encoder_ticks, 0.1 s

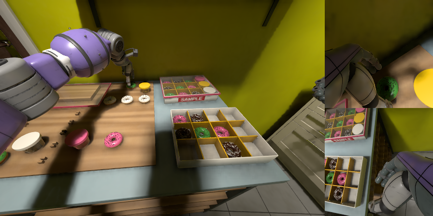R joints 133 84 -65 75 -63 111 -148, 411 -440 181, -41 68 -61, 81 -3 -59, 39, tips 15 20 124, 21 74 125, 4 74 125, -12 75 122. L joints 131 16 -84 44 69 -64 31, 780 131 56, 0 0 -100, -100 0 0, 69, tips 15 -4 124, 23 -89 125, 6 -89 126, -10 -40 66. Torso joints 233. Base. Camera 221 -6 322, 76 -5 -65, -7 -100 0
3557,3007,1312,2899,1336,3312,359,39,15,20,124,21,74,125,4,74,125,-12,75,122,3535,2232,1094,2544,2833,1319,2399,69,15,-4,124,23,-89,125,6,-89,126,-10,-40,66,233,0,0,2048

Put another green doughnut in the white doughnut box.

3556,3007,1312,2898,1336,3312,359,39,15,20,125,21,74,125,4,74,125,-12,75,122,3534,2232,1094,2543,2831,1321,2399,70,15,-4,124,23,-88,125,6,-89,126,-10,-41,66,233,0,0,2048
